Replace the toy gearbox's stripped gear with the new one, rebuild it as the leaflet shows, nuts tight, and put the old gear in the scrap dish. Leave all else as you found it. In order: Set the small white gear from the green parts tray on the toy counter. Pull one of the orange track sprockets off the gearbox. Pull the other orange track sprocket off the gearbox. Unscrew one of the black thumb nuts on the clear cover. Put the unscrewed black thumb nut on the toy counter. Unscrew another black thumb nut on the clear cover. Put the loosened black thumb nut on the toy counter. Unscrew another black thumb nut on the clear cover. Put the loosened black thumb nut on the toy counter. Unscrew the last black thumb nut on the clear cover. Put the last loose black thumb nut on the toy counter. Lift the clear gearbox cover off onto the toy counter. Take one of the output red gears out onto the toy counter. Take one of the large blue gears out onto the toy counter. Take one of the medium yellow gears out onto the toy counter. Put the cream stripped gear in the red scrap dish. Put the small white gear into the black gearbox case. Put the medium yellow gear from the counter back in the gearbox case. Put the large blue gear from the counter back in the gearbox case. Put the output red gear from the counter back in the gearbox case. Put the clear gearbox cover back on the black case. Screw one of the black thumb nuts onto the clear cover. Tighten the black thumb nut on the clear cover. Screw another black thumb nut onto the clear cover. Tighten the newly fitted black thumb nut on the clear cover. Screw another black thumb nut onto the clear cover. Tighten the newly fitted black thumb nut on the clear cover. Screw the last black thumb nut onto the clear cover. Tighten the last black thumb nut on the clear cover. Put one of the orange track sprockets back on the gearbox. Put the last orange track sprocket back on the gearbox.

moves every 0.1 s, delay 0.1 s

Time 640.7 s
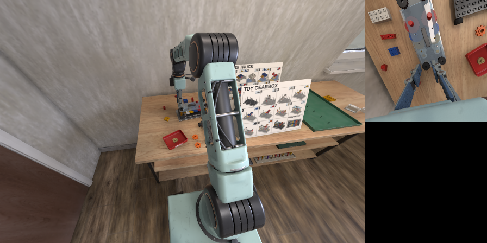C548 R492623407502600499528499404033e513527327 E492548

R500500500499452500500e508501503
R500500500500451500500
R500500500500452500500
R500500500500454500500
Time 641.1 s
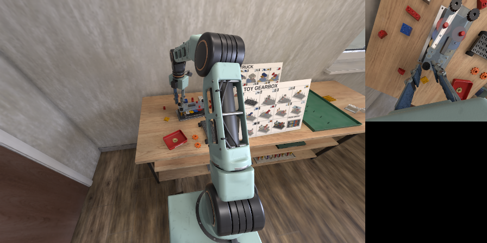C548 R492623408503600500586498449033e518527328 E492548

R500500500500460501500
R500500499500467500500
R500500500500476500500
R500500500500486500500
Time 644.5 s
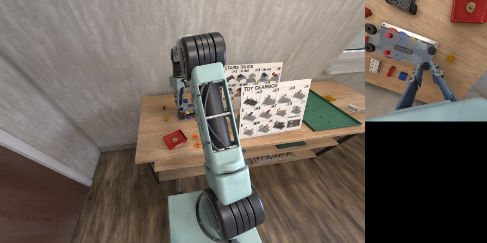C548 R492623406500600497428498431023e507527325 E492548

R500501500500549500500
R500501500500548500500
R500501500500548500500
R499501500500548500500
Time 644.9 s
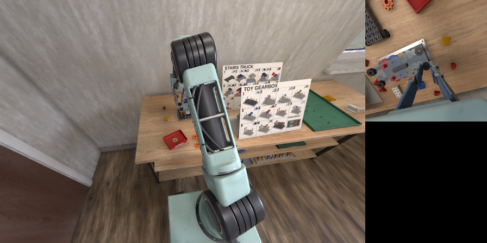C548 R491623406498600498400498499023e502528324 E492548

R499501500500549500500
R500501500500548500500e486504498
R500501500500548500500
R500501500500549500500
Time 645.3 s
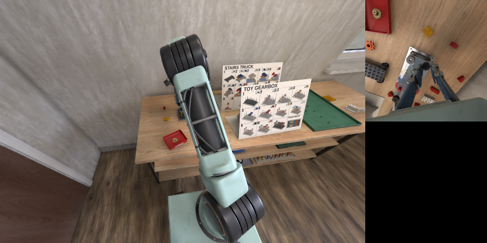C548 R490623407497600500425498567023e497529324 E492548

R499501500500549500500
R499501500500549500500
R499501500500549500500
R499501500500548500500
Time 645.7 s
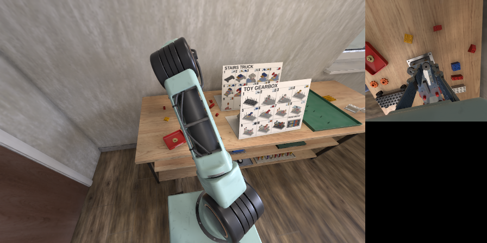C548 R490623408498600502492498600023e492531323 E492548

R499501500500548500500
R499501500500548500500
R500501500500548500500e486509499
R500501500500546500500
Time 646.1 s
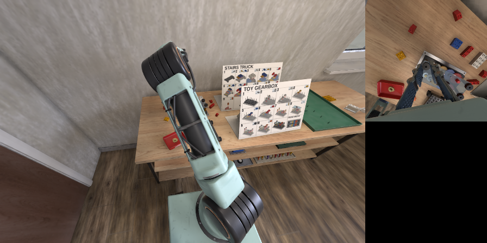C548 R491623408500600503561498579023e487533322 E492548

R499501500500540500500
R499501500500533500500
R499501500500523500500
R500501500500514500500
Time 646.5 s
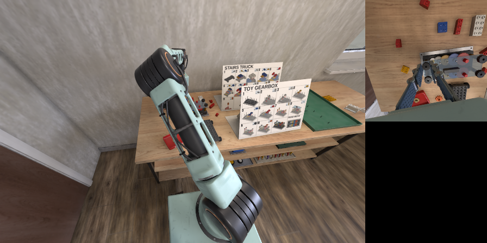C548 R492623408501600503594498534023e482536321 E492548

R500501500500507500500
hold
hold
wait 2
R499501500500500500515
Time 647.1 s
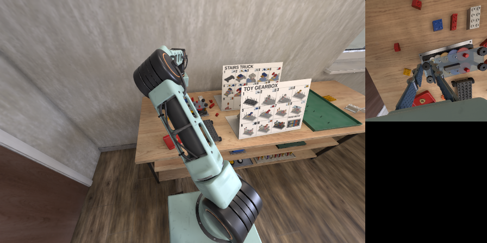C548 R492623408502600502597498525023e482536321 E492548

R500501500500500500510
hold
hold
hold
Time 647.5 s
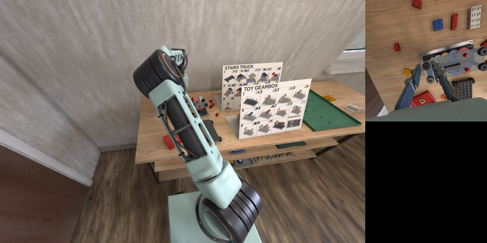C548 R492624408502600502597498525033e481536321 E492548

hold
R500500500500495500500
R499500500500489500500
R500500500500480500500
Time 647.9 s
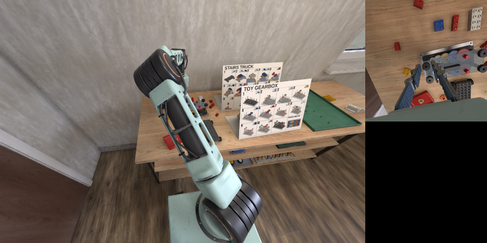C548 R492624408502600502595498530033e482536321 E492548

R500499500500471500500
R500499500500462500500
R500500500500457500500
R500500501499454500500
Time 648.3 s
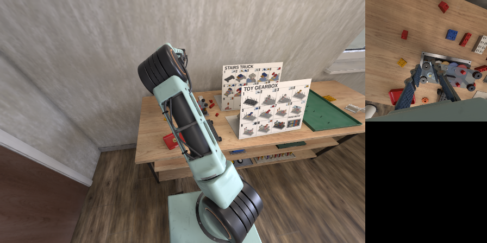C548 R491623408500600503570498571033e485534321 E492548

R500500501500452500500
R500500500500452500500e509495501
R500500499500451500500
R500501500500452500500
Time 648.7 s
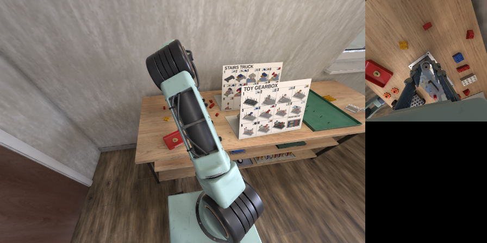C548 R490623408499600502504498600033e490532322 E492548

R500500500500451500500
R500499500500452500500
R500499500499451500500
R500500500499451500500
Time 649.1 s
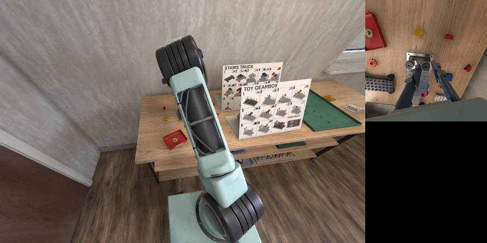C548 R490623407498600501435498576033e495529323 E492548

R500500500500451501500
R500500500500452501500
R500500500500451500500e508498501
R500500500500451500500
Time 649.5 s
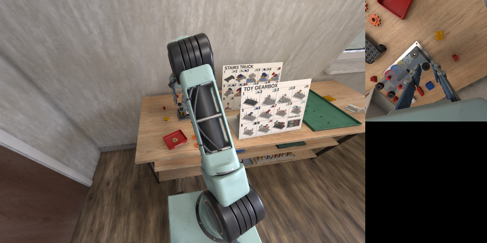C548 R490623406498600498401498511034e500528324 E492548

R500500500500451500500
R500500500500451500500
R500500500500452500500
R500500500500452500500
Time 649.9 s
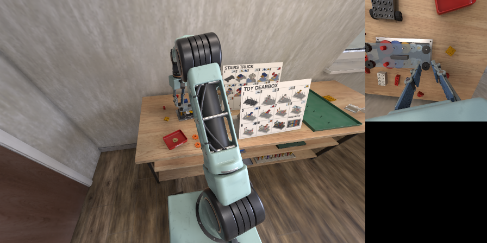C548 R491624406500600497420498440034e504527325 E492548

R500500500500452500500
R500500500500452500500
R500500500500451500500
R501500500500451500500
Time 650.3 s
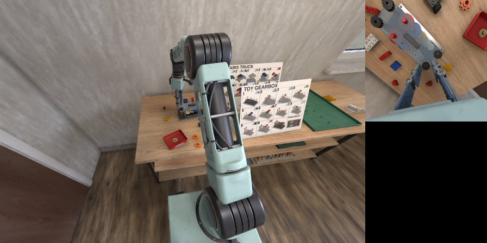C548 R492624406502600498482498402033e509527326 E492548

R500500500500451500500
R500500500500452500500
R500500500500452500500e508500502
R500500500500452500500
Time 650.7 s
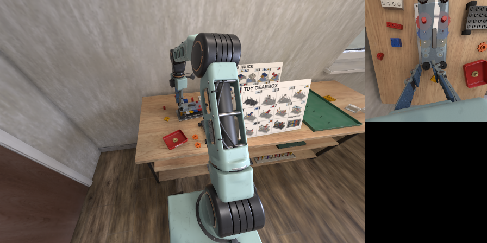C548 R492623407503600499553498415033e515527327 E492548

R500500500500452500500
R500500500500452500500
R500500500500454500500
R500501500500459500500
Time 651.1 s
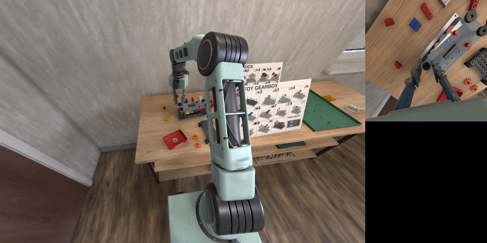C548 R492623408503600501596498473033e519527328 E492548

R501501500500467500500
R500500499500477500500
R500500499500486500500
R500500500500493500500
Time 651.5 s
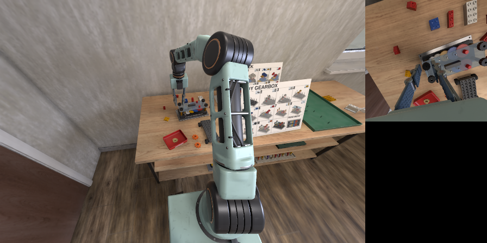C548 R492624408502600502598498518033e522528329 E492548

hold
hold
hold
R500500500499501500476
hold
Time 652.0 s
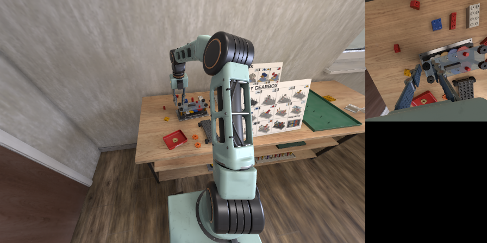C548 R492624408502600502598498521034e523528329 E492548

R500500500500500500500
hold
hold
hold
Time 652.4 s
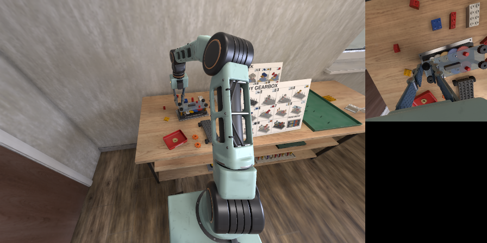C548 R492624408502600502598498521024e523529329 E492548

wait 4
R499499500
hold
hold
R499499500500505500500
R499499500500511500500
R499499500500520500500
R499499500500529500500
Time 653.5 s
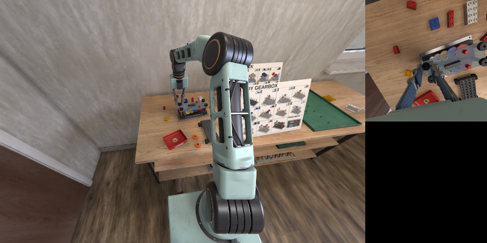C548 R492624408502600502599498513023e522528329 E492548

R499499500500538500500
R499499500500544500500
R499499500500548500500
R499499500501549500500
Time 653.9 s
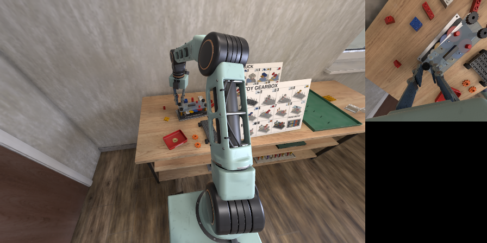C548 R492624408502600500592498460023e519528328 E492548

R499499500500549500500
R499498500500549500500e485499496
R499498500500548500500
R499499500500549500500
